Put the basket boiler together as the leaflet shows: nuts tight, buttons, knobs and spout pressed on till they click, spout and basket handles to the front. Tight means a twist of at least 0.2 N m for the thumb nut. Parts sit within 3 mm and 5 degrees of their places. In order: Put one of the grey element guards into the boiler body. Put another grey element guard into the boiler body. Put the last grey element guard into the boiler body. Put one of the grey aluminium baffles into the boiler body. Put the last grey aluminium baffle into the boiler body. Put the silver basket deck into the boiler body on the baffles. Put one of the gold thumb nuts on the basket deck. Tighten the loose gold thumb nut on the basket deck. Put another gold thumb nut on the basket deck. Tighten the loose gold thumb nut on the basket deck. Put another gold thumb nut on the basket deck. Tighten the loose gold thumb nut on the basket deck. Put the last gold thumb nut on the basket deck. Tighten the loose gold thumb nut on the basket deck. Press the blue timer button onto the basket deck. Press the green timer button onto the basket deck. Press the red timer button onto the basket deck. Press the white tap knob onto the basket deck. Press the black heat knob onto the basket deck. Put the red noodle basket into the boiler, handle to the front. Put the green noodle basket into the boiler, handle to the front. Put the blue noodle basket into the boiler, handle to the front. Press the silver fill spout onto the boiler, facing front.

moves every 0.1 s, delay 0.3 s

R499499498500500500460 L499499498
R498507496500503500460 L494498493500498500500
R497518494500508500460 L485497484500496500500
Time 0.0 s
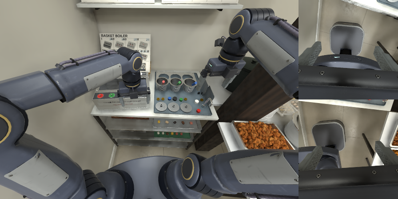C550 R567584335500600500599500517110e575537258 L483607330500600500599500516110e439536267 E492550

R495528491500512500460 L476494475500494500500
R493534489500514500460 L471492470500492500500
R493539489501516500462 L469492467500490500500
R494541489501517500500 L469492465500490500500
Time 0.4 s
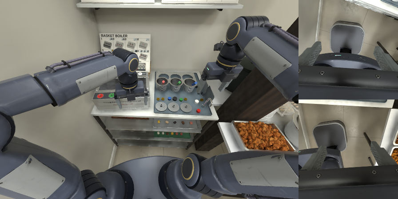C550 R567589334500600500600500509085e575537257 L479607326500600500598500520110e437535263 E492550

R494541489500517500500 L469492462500490500500
R495539489500516500500 L470493460500490500500
R495537490500516500500 L471494462500491500500
R495534490501515500500 L473494467499492501500
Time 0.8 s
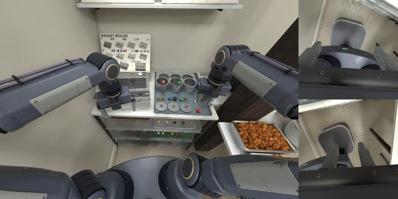C550 R564606330500600500599500486039e574536253 L467603312501600500594499534110e426535249 E492550

R495528491501512500500 L478494475499493501500
R496523492500509500500 L483495481499495500500
R497515495500506500500 L489497487500497500500
R499506498
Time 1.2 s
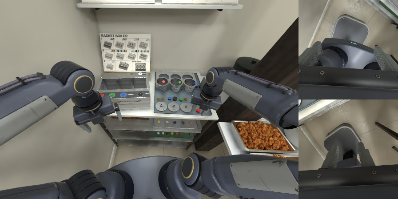C550 R562621326500600500593500464039e573536253 L456601297500600500589500546110e416540232 E492550

R500501499 L499499499
R500500499500500500500 L500499500
hold
hold
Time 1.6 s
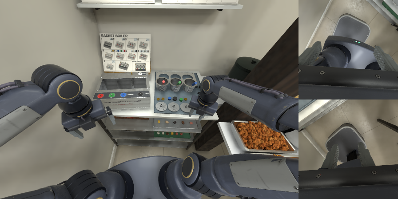C550 R561627324500600500590500457039e574536254 L452600293500600500587500549110e413543225 E492550

hold
R500498500 L501499499
R500493500e499494500 L500494499e500494501
R500486499e499485500 L500486500e500486501
R500478499e500479500 L500478500e500479501
R500474499e500477499 L500474499e500477501
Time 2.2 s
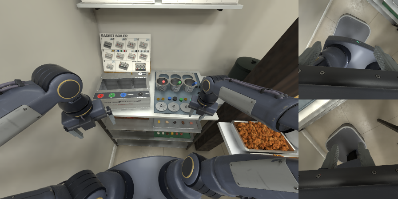C550 R561627324500600500590500457039e573536254 L452600293500600500587500549110e413543225 E492550

R500474500e499478499 L500474499e500478500
R500476500e500479500 L500477499e500478500
R500483499e501479502 L500484499e500479500
Re501486503 L500492499e500486500
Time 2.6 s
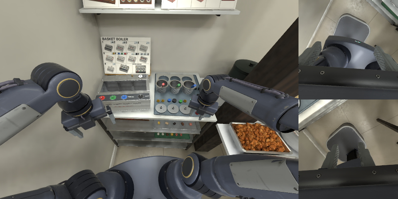C550 R561626324500600500590500457039e573536253 L452599293500600500587500549110e413543225 E492550

hold
hold
hold
hold
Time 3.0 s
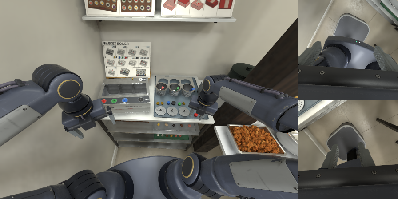C550 R561626324500600500590500457039e573536254 L452600293500600500587500549110e413542225 E492550

hold
B502500506
B504499516
B508498528
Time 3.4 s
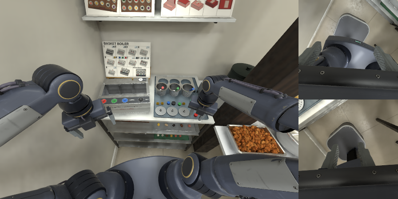C550 R561627324500600500590500457039e573536254 L452600293500600500587500549110e413543225 E492550

B511497540
B514496550
B516496560
B518496568
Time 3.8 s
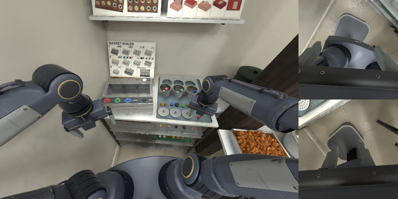C550 R561627324500600500590500457039e573536252 L452600293500600500587500549110e413543226 E492550

B520496573
B521495578
B521495579
B522495580
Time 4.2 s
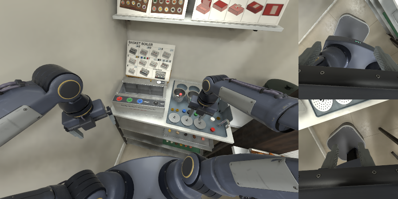C550 R561627324500600500590500457039e573536251 L452600293500600500587500549110e412543227 E492550

B522495579
B521496575
B519496570
B517496564
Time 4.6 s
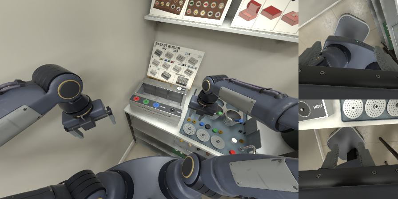C550 R561627324500600500590500457039e573536250 L452600293500600500587500549110e412543227 E492550

B514496554
B512497545
R500499499 B509498534
R500499499 B507498523
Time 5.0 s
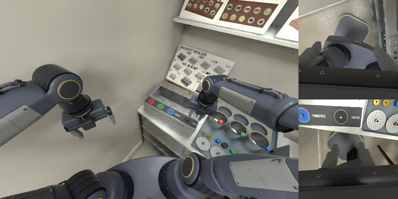C550 R561627324500600500590500457039e574536251 L452600293500600500587500549110e412543226 E492550

B503499511
hold
hold
hold
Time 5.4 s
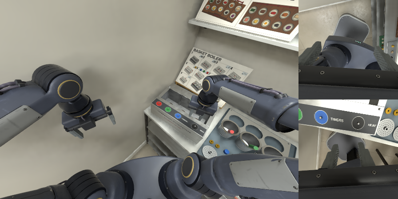C550 R561627324500600500590500457039e574536253 L452600293500600500587500549110e413543225 E492550

hold
E499500
E486499
E459498
E424496
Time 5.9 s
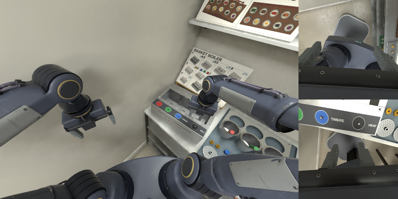C550 R561627324500600500590500457039e573536254 L452600293500600500587500549110e413543225 E492550

E395494
E383494
E390494
E416496
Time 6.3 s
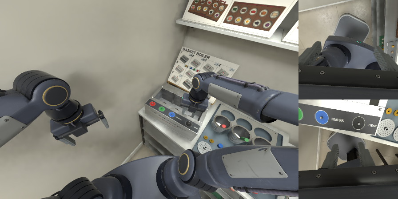C550 R548627331500600500595500470039e570536263 L444600285500600500580500560110e414543213 E484550

hold
hold
hold
hold
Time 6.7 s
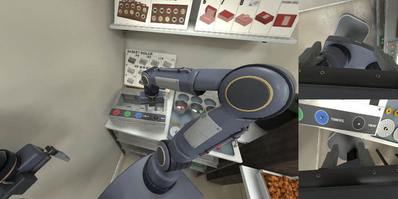C549 R498628340500600500599500515039e548537289 L426601253500600500545500589110e431543175 E458548

hold
hold
hold
R509503498500499500503
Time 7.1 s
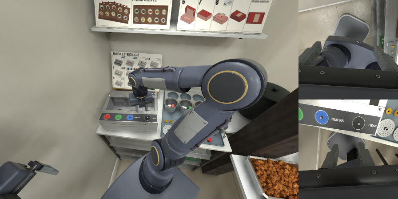C548 R490628340500600500597500523039e543537292 L424601247500600500537500593110e436543170 E453548

R518507497
R528510497500498500500
R536513497500497500495
R541516497500496500500
R547518497500496500500
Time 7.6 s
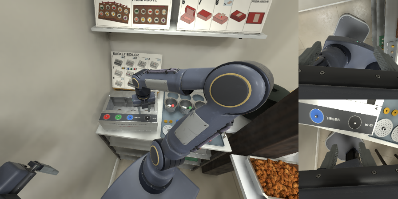C548 R495630339500600500597500524042e544537290 L424601247500600500537500593110e436543170 E453548

R550519497500496500506
R553520496500496499500
R553519495500496499500
R552518494500496499500
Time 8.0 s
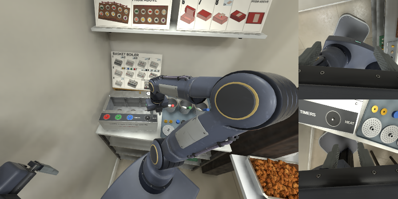C548 R513637339499600500596501530037e545537282 L424601247500600500537500593110e436543170 E453548

R553518493501496499500
R554517493501496499500
R553517494500496499500
R552517497500496499500
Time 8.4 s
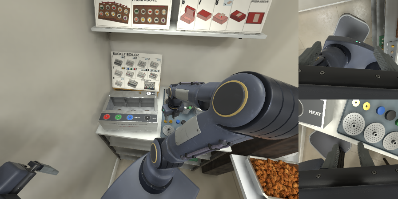C548 R535645337499600500594501535038e543536278 L424601247500600500537500593110e436543170 E453548

R554519498500496499500
R555521497500496500500
R553523496500496500500
R549525496500496498500e491517575
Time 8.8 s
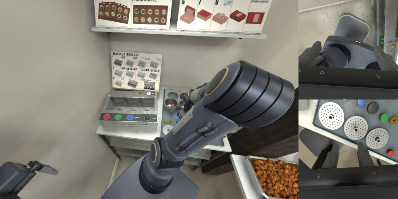C548 R557653335499600500591501541038e542536284 L424601247500600500537500593110e436543170 E453548

R543530497500496498500e500526573
R536535498500495499500e514531560
R521532499
R508526499500497499500
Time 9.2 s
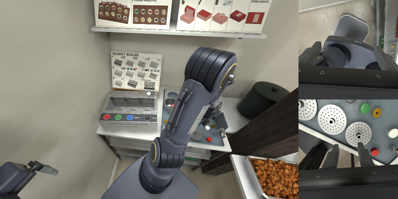C548 R575661334499600500589501545038e538539309 L424601247500600500537500593110e435543170 E453548

R500514500
hold
R499500500
hold
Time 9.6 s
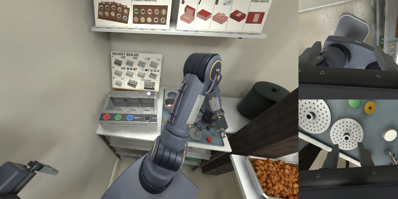C548 R586675334500600500587500549038e543550328 L424600247500600500537500593110e435543170 E453548

hold
hold
hold
R499498500
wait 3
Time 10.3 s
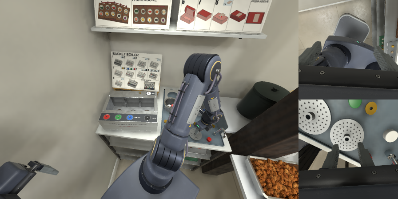C548 R586676334500600500587500550038e544551329 L424601247500600500537500593110e435543170 E453548

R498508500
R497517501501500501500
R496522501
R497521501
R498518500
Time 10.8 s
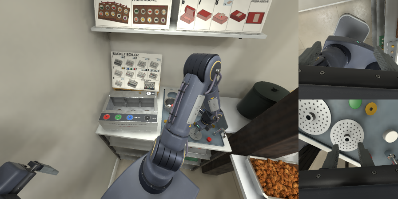C548 R585677334500600500587500550038e544552329 L424601247500600500537500593110e436543170 E453548

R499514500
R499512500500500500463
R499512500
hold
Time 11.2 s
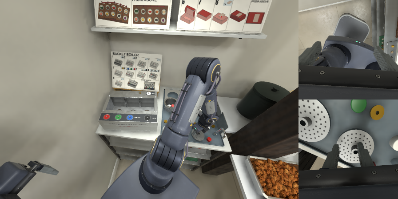C548 R584685335500600500587500550037e548557333 L424601247500600500537500593110e436543170 E453548

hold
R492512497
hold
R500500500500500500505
